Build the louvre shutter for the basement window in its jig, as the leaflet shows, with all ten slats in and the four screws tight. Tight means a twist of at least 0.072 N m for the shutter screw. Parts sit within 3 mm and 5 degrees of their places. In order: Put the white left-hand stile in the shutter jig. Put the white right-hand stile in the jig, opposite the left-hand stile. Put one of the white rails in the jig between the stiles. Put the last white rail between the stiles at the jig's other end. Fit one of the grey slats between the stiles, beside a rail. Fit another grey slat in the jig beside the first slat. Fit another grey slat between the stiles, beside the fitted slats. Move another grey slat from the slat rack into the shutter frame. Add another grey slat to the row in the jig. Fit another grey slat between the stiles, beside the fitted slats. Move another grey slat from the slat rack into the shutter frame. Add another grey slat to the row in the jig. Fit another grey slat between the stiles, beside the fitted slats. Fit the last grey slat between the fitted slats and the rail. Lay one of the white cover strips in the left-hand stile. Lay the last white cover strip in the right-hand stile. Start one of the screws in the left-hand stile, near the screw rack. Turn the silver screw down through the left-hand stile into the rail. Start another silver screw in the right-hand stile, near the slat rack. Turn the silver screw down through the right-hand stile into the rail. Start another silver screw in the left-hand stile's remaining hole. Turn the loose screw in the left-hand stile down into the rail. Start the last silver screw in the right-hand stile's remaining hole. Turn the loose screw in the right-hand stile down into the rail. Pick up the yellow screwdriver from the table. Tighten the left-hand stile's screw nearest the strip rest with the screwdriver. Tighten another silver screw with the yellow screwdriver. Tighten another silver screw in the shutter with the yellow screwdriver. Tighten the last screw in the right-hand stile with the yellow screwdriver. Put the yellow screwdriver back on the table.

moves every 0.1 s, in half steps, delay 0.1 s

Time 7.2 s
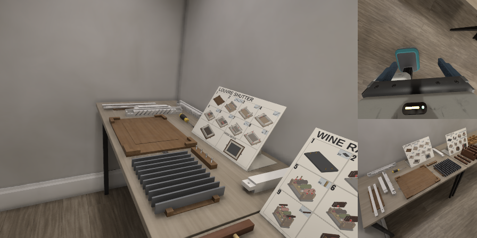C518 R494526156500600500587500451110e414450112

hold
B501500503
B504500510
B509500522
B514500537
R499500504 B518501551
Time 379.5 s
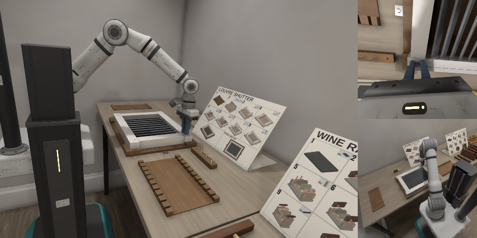C518 R517590488499600501438499579015e437484482

R500500500500436500500
R500500500500434500500
R500498500502436500500
R498498502502436500500
R498500500500436498500
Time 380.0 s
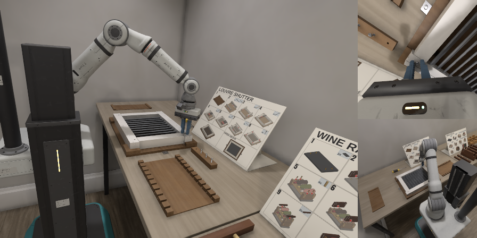C518 R517590487499600502406498534015e437484482

R500500500500436498500
R500500500500436500500
R500500500500434500500
R500500502500434500500
R500498500500436500500
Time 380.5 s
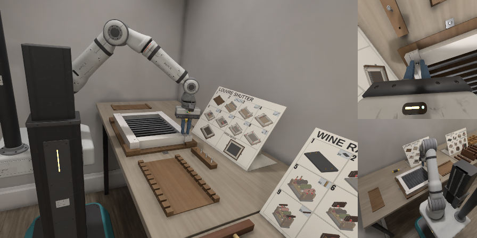C518 R516590487499600501403499476015e437484483

R500500500500436500500
R500500500500436500500
R498500500502436500500
R500500500502436500500
R500500500500436500500
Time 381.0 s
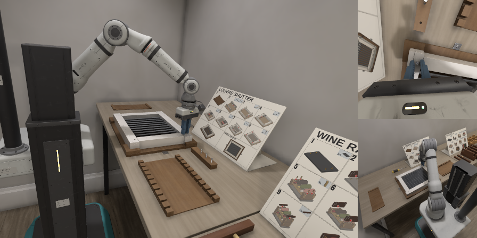C518 R516590487499600501432500427015e437484483

R500500500500436500500
R500498500500436500500
R500498498500436500500
R500500500500434500500
R500500500500434500500
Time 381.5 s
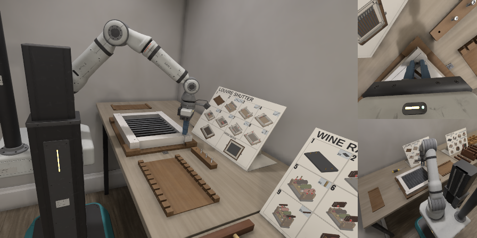C518 R517590486499600500483500401015e437484483

R500500500500436498500
R500500500502436498500
R500500502502436500500
R500500500500436500500
R500500500500444500500
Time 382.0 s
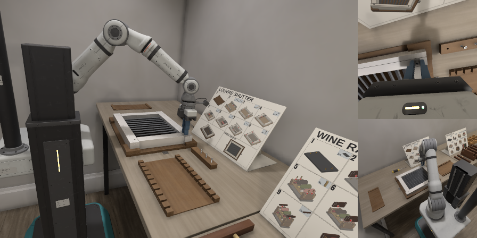C518 R517590486499600501540501408015e437484483

R500498500500466500500
hold
hold
hold
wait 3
R500500500500500500495
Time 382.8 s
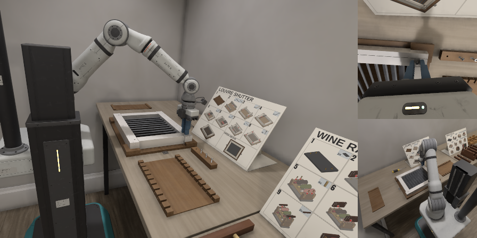C518 R517590486499600500558501419015e437484483

hold
R500500500500500500495
R500500500500500500497
hold
R500500500500500500497
hold
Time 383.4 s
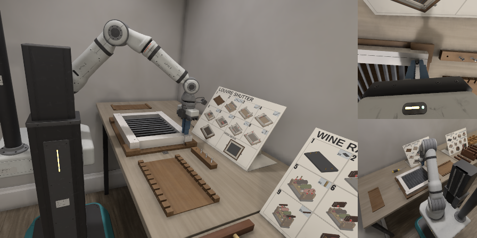C518 R517590486499600500558501419009e437484483

hold
hold
R500500500500500500497
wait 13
R500500500500510500500
R500500500500540500500
R500500500498568500500
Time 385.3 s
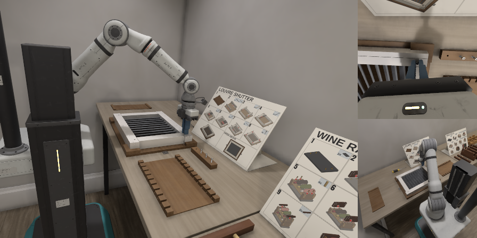C518 R517590486499600500554501416008e437484483

R500500500498580500500
R500500500500582500500
R500500500500584500500
R500500500500584500500
R500500500500584500500
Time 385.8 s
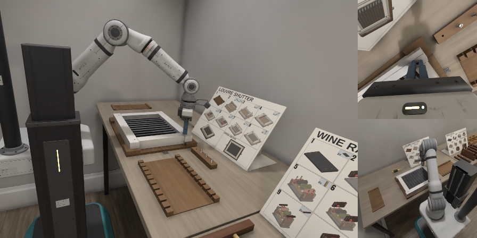C518 R517590486499600500484500401008e437484483

R500500500500584500500
R500500500500582502500
R500500500500582502500
R500500500498584500500
R500500500498584500500
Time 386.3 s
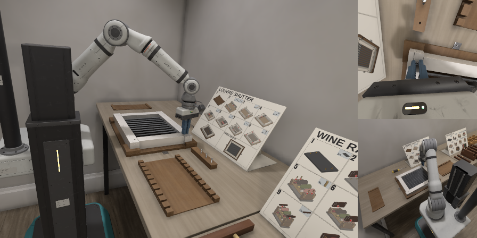C518 R516590487499600501421500438008e437484482

R500500500500582500500
R500500500500582500500
R500500500500584500500
R500500500500584500500
R500500500500584500500
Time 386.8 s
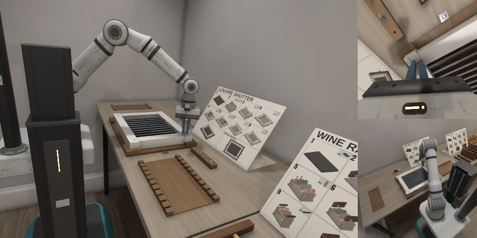C518 R516590487499600501400499508008e437484482

R500500500498584502500
R500500500498582502500
R500500500500582500500
R500500500500574500500
R500500500500544500500
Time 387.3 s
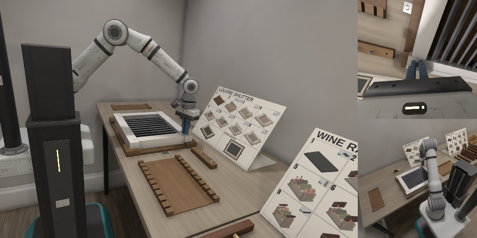C518 R517590488500600501432499573008e437484482

hold
R500500500500502500500
hold
hold
R500500500500500500507
hold
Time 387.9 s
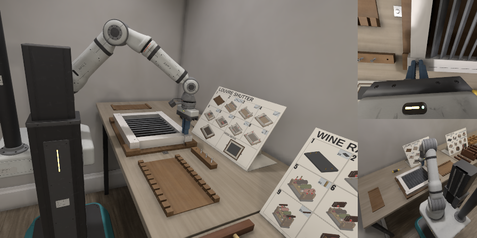C518 R517590488499600501442498581008e437484482

hold
hold
hold
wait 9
R500500500500492500500
R500500500500470500500
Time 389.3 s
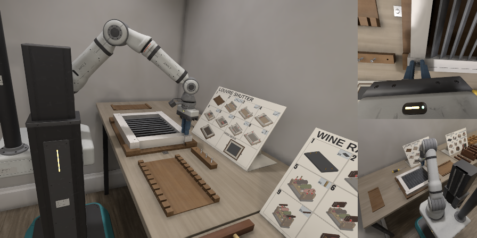C518 R517590488499600501442498581015e437484482

R500500500500448500500
R500498500500436500500
R498498500500434500500
R498500502502436500500
R500500502502436500500
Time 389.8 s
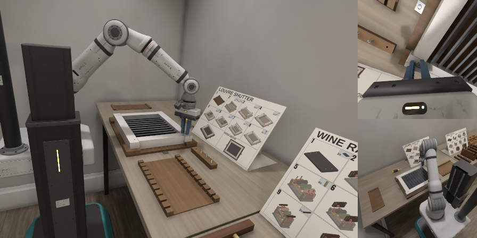C518 R516590487499600501410498544015e437484482

R502500500500436498500
R500500498500436498500
R498500500500436500500
R500500500500434500500
R502500500500434500500
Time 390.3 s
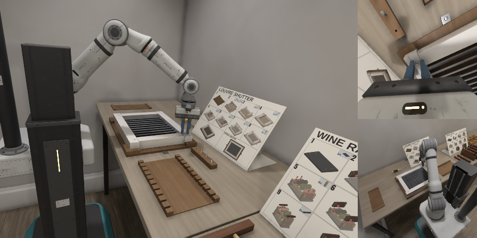C518 R516590487499600501401499488015e437484482

R500498500500436500500
R500500500500436500500
R500500502502436500500
R500500502502436500500
R500498500500436500500
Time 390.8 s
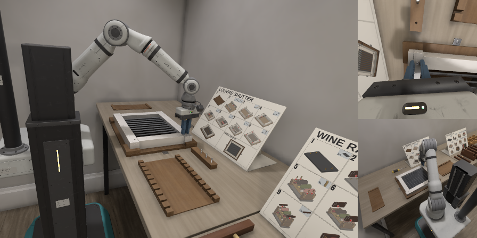C518 R516590487499600501424500436015e437484483

R498500500500436500500
R498500500500436500500
R500500500500434500500
R500498500500434500500
R500500500500436500500
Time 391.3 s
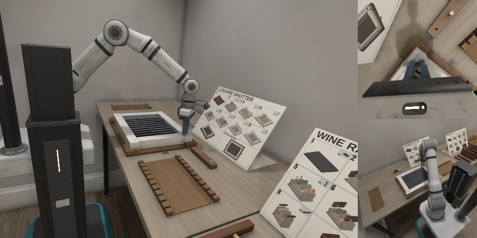C518 R516590486499600500472500404015e437484483

R500500500502436500500
R500500500502436500500
R500500500500436498500
R500500500500436498500
R500500500500436500500
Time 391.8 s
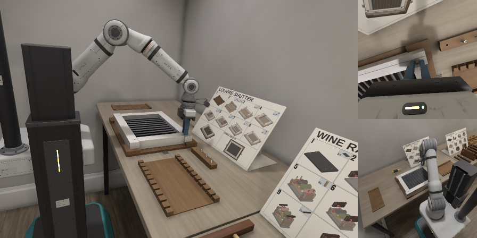C518 R517590486500600500529500404015e437484483

R500500500500444500500
R500500500500466500500
hold
hold
hold
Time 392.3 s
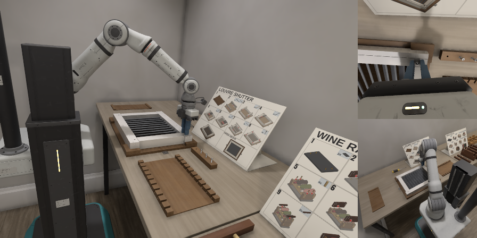C518 R517590486499600500558500419015e437484483

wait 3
R500498500500500500495
hold
hold
R500500500500500500497
hold
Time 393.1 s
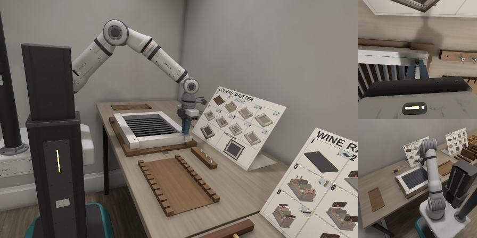C518 R517590486499600500558500418010e437484483

R500500500
hold
R500500500500500500497
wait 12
R500500500500510500500
R500500500500540500500
R500500500500568500500
R500500500500580500500
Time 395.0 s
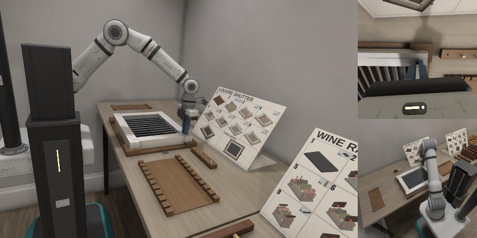C518 R517590486499600500548500412008e437484483

R500500500498582500500
R500500500498584500500
R500500500500584500500
R500500500500584500500
R500500500500582500500
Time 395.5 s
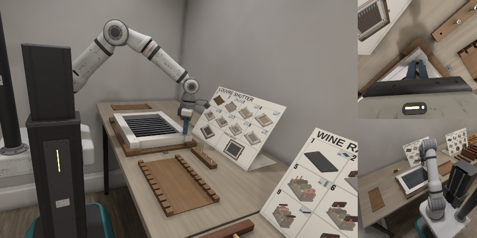C518 R517590486499600500477500403008e437484483

R500500500500582500500
R500500500500584500500
R500500500500584502500
R500500500500584502500
R500500500500584500500
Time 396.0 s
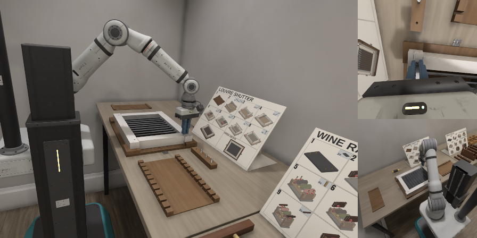C518 R516590487499600501417499445008e437484483

R500500500498582500500
R500500500498582500500
R500500500500584500500
R500500500500584500500
R500500500500582502500
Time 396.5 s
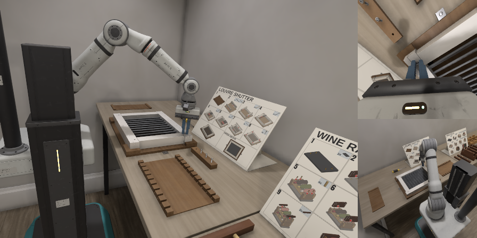C518 R516590487499600501401499516008e437484482

R500500500500582502500
R500500500500584500500
R500500500498574500500
R500500500498544500500
hold
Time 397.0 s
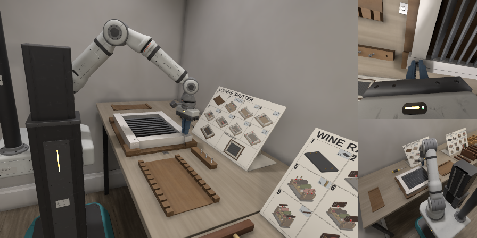C518 R517590488499600502437498577008e437484482

hold
R500500500500500500507
hold
hold
hold
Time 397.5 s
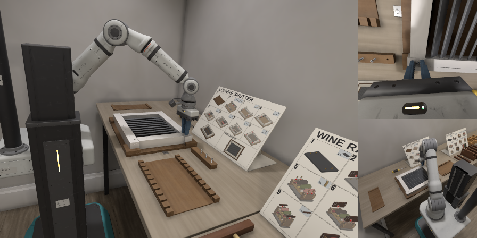C518 R517590488499600501442499582015e437484482

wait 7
R500500500500492500500
R500500500500470500500
R500500500500448500500
R500498500500436500500
R500498500500434500500
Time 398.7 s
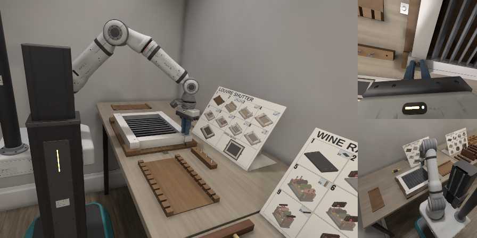C518 R517590487499600501428499569015e437484482

R500500502502436500500
R498500502502436500500
R498500500500436498500
R500500498500436498500
R500500500500436500500
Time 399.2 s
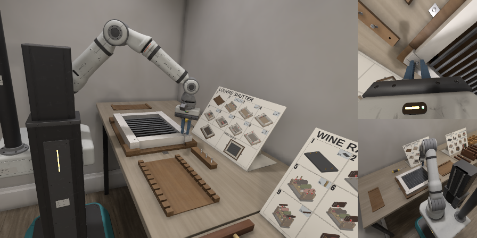C518 R516590487499600501402499517015e437484483

R500500500500434500500
R500500500500434500500
R500498500500436500500
R500500500500436500500
R500500502500436500500
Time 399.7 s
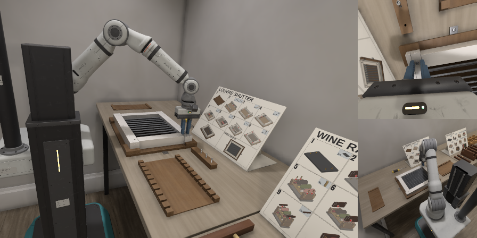C518 R516590487499600500408499460015e437484483

R498500502502436500500
R500500500502436500500
R500498498500436500500
R500498500500436500500
R500500502500434500500
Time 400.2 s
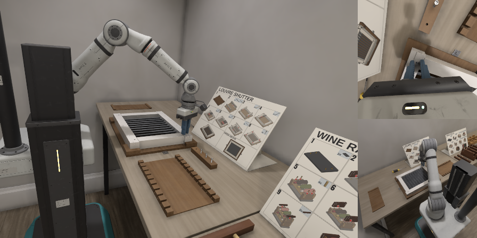C518 R516590486499600501445500417015e437484483

R500500500500434500500
R500500500500436500500
R500500500500436500500
R500500500500436498500
R500500500502436498500
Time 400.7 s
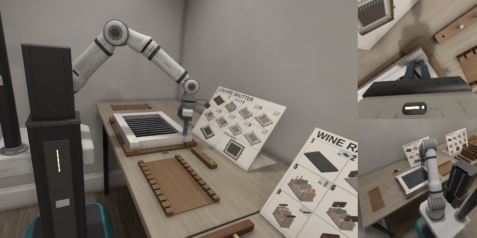C518 R517590486499600500500500400015e437484483

R500498500502436500500
R500500500500436500500
R500500500500442500500
R500500500500466500500
hold
